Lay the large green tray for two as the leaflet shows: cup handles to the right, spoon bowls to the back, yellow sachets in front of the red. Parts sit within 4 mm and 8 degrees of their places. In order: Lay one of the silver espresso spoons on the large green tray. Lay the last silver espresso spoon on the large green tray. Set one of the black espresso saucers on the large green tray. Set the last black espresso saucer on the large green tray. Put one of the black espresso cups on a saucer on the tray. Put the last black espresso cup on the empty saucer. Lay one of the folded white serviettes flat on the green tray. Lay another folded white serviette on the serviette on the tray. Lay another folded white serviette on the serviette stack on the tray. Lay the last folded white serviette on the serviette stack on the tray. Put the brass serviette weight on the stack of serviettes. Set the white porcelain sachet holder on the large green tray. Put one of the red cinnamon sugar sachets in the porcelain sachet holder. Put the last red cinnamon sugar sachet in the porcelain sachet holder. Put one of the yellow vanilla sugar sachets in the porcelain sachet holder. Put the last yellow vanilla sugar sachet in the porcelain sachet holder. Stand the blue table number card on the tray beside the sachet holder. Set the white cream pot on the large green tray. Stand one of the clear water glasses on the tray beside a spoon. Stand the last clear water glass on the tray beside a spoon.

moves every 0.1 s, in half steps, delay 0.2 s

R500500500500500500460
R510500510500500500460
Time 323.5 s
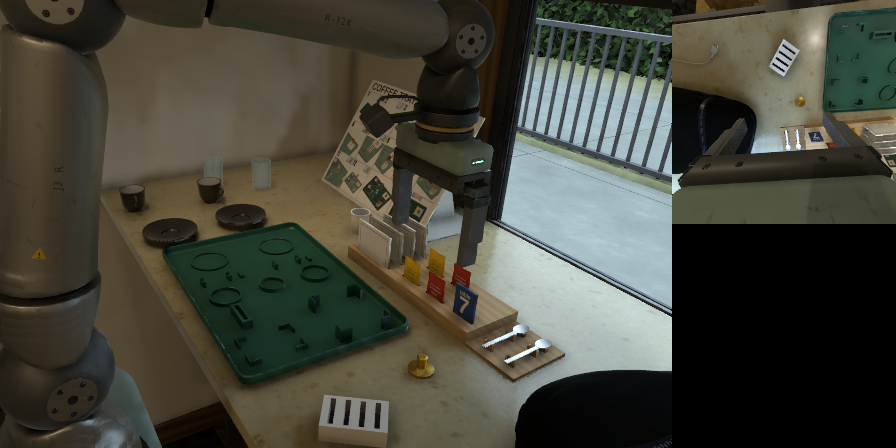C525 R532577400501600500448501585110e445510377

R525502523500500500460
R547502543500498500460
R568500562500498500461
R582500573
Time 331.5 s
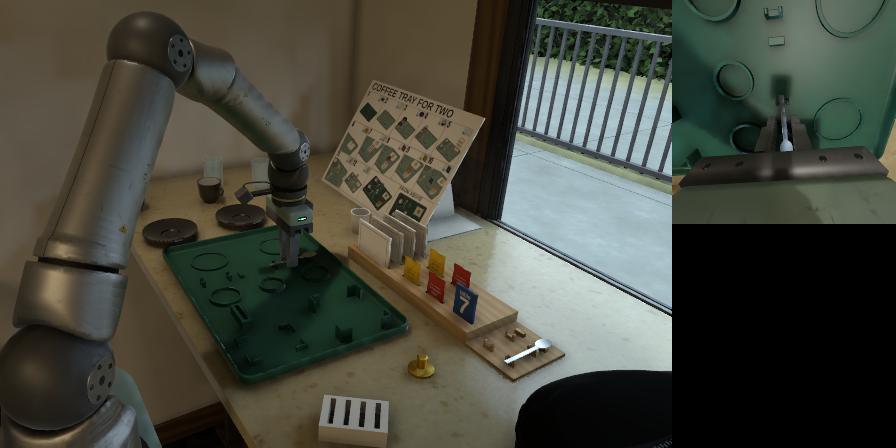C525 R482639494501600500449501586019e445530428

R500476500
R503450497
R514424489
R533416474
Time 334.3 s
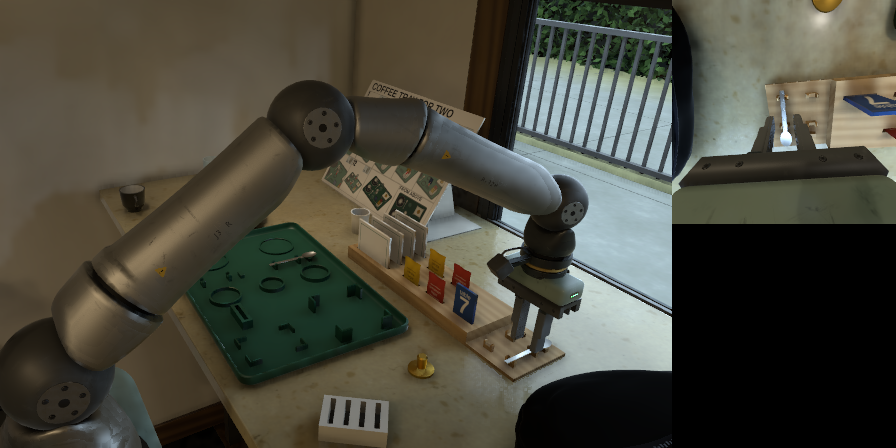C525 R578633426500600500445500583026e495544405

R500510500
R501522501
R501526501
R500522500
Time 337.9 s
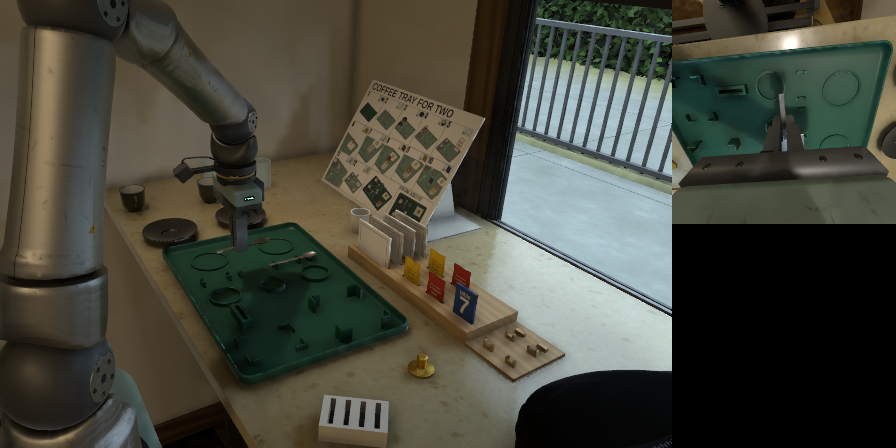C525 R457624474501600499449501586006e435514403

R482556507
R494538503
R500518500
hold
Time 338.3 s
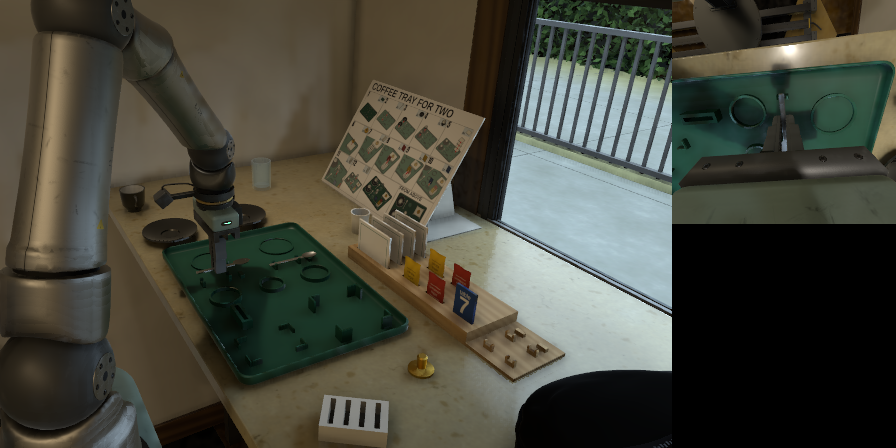C525 R451635476501600499449501586006e435517409

hold
hold
R499504499
R497508500500502500500
R497514500
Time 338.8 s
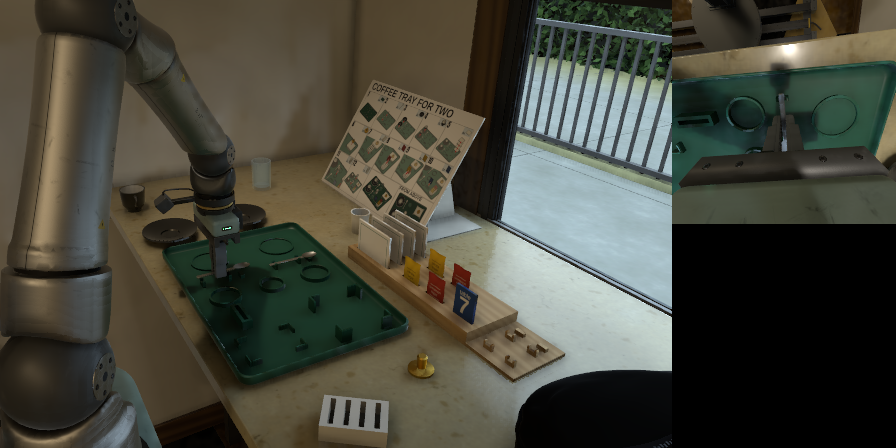C525 R451636476501600499449501586006e435518410

R500516500
R500512500
hold
hold
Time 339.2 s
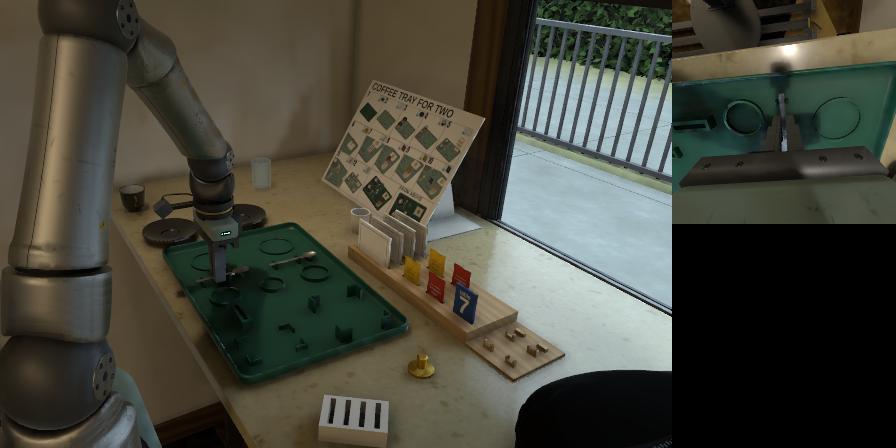C525 R451639476501600499449501586006e435519412

R500500500
hold
hold
hold
R500500500500500500513
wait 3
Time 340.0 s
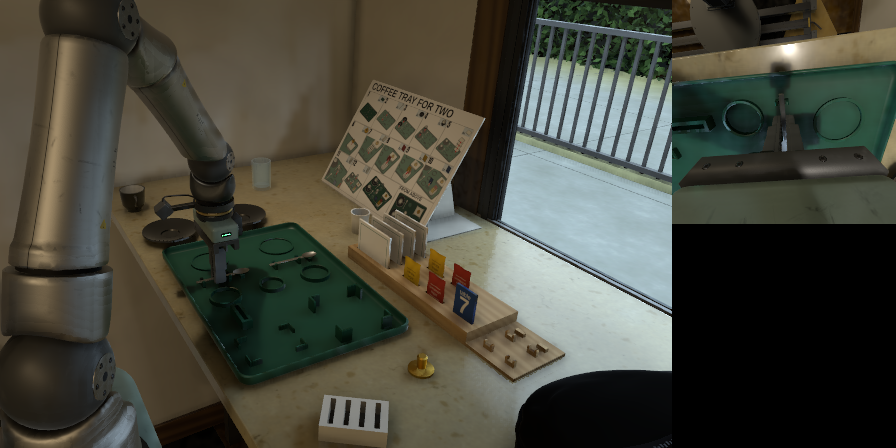C525 R451639476501600499449501586019e435519412

R500494500
R497478500
R497468508500498500500
R500468528500494500500
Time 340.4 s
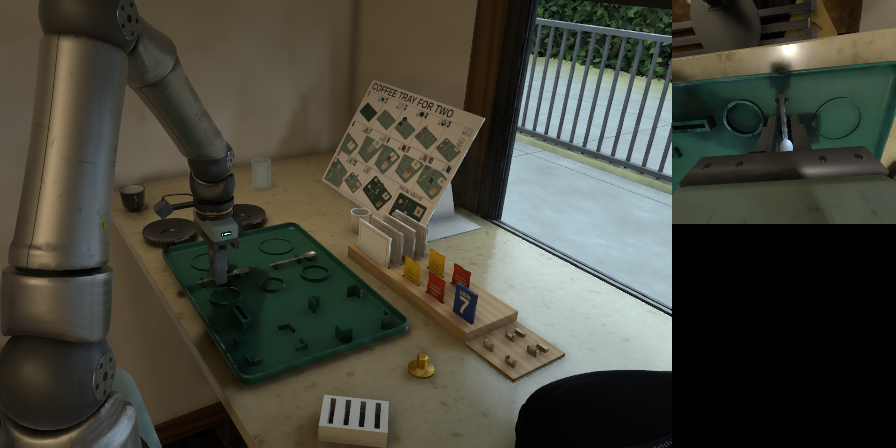C525 R451637476501600499449501586019e435518411

R501474555500488500488
R500482583500480500500
R501490605500476500500
R500496617500474500500
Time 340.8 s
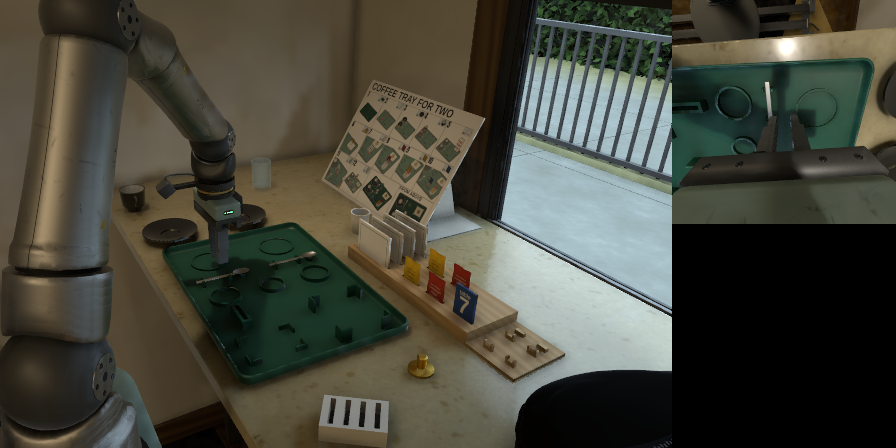C525 R451631488501600500441501581004e435520416

R499498623500474500500
R501500624501474499500
R501502624503474500500
R498504622501474501500
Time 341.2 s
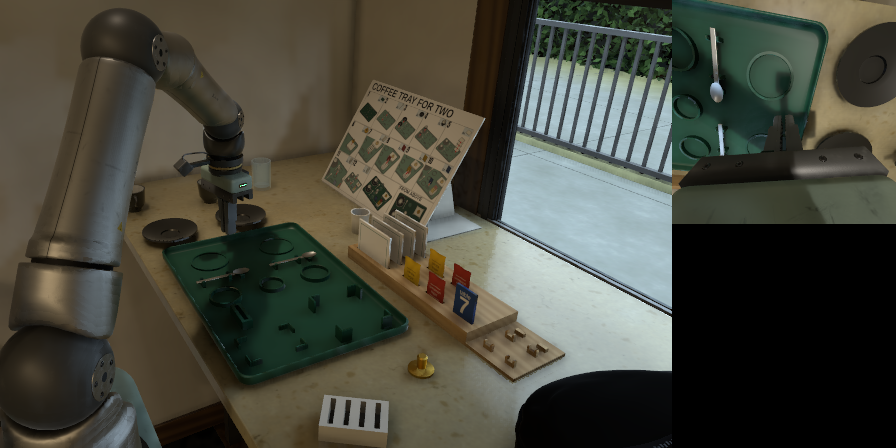C525 R451630515501600499426501568004e438534434

R498508613500476500500
R501512596501480499500
R500514572503484500500
R501518544503490500500
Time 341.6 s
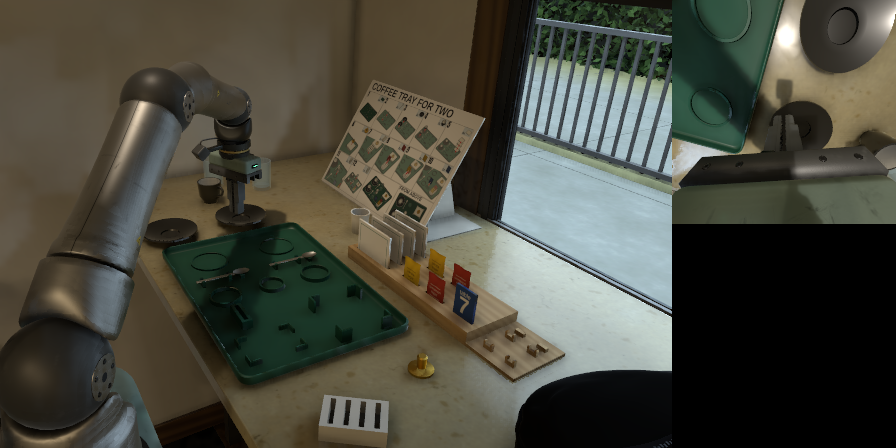C525 R451632539501600499415501553004e440556451

R501518521
R500510508
hold
hold
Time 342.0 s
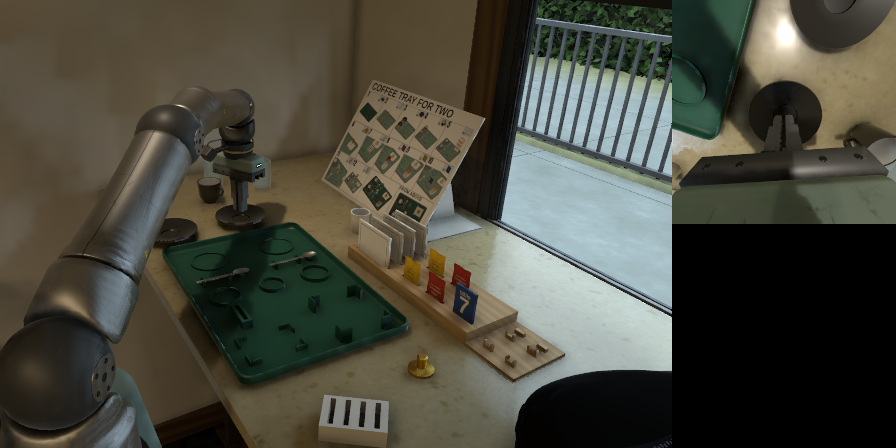C525 R451635545501600500413501549004e441566456

R501512501
R501526504500498500500
R500528503
R500522500
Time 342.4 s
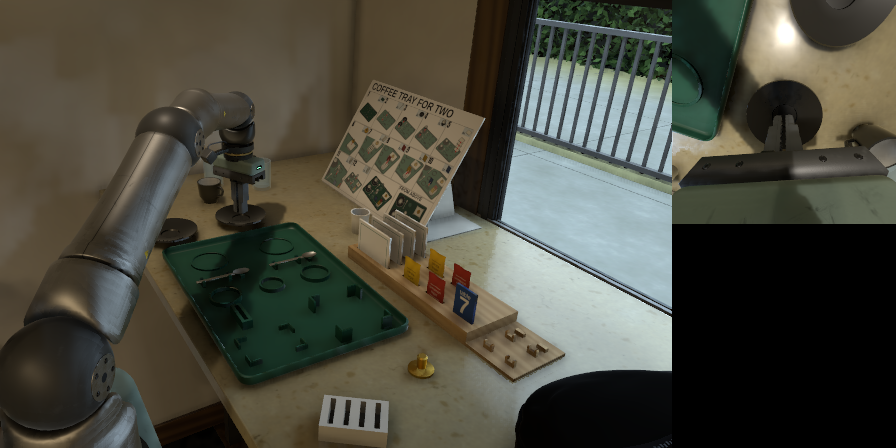C525 R451638546501600500413501549004e441567457

R500514500
R499508501
R499506501
R499506501500500500522
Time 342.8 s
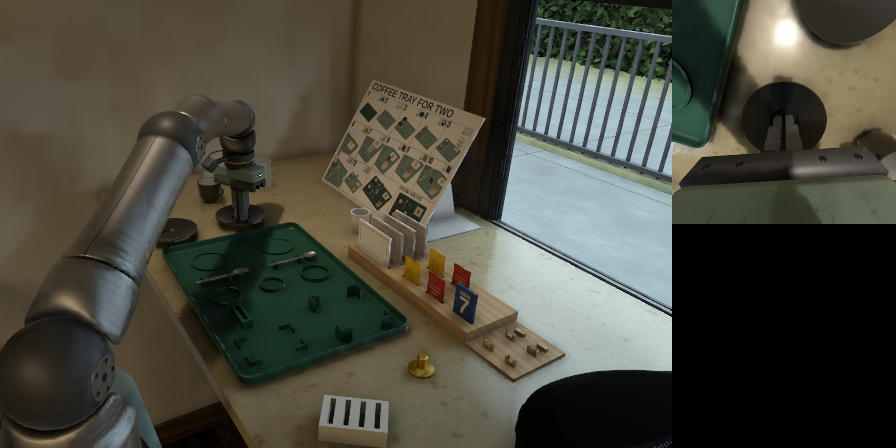C525 R451641546501600500413501549004e441568457

R499508501
R499510501
hold
hold
hold
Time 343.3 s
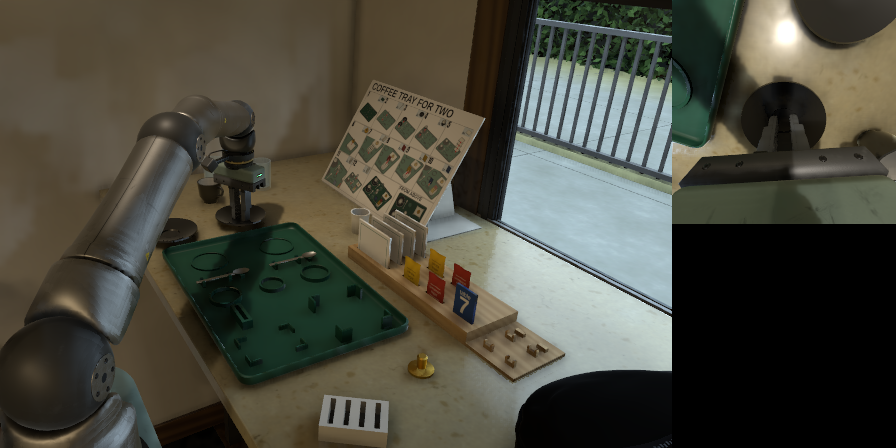C525 R451641546501600500413501549017e441568457

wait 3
R500492500
R503474494
R515456478
R529454455
R548468431
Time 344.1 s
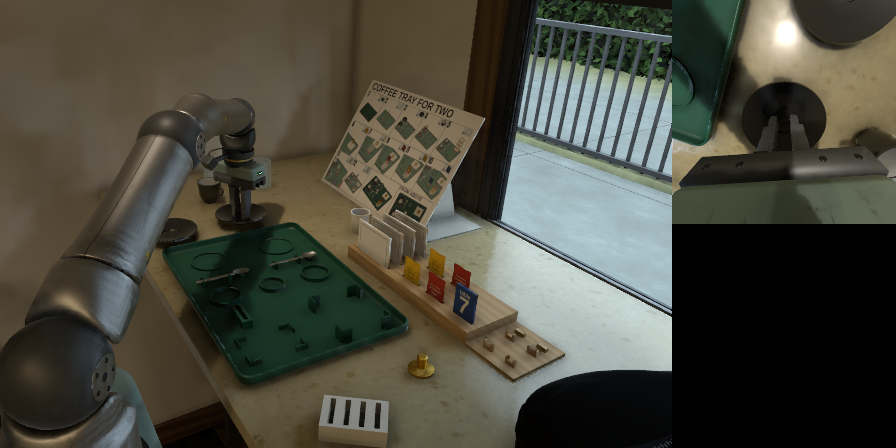C525 R451638546501600500413501549016e441567457

R559482415
R567492408
R564500411
R556510423
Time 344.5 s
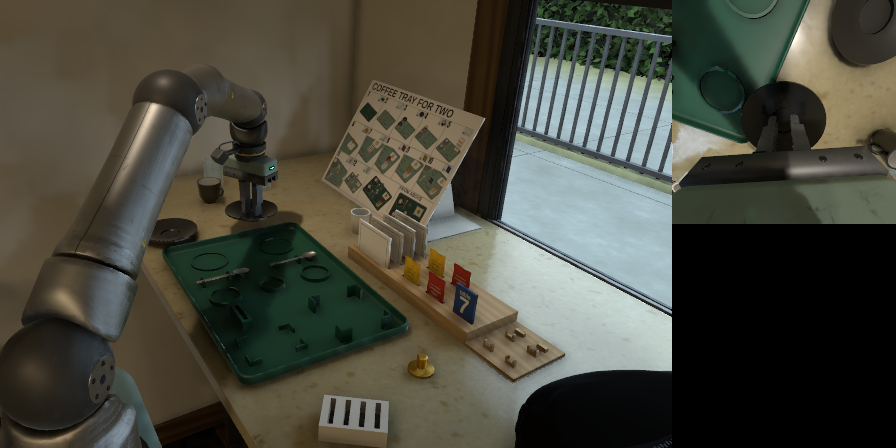C525 R462631529501600501413500549018e447544442

R545518440
R526524466
R512522486
R501514496
